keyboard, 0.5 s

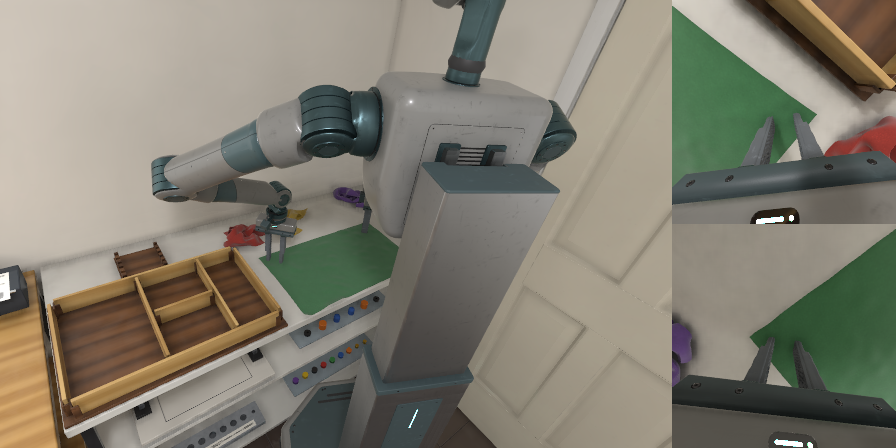R 226 851 1261, 0 100 1, -14 1 -99, 34. L -113 851 1010, 0 100 0, -99 0 14, 34. Base. Camera 855, 7 56 83, 99 -12 0

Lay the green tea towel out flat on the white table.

R> a9 w12 L> a8 f1 w12
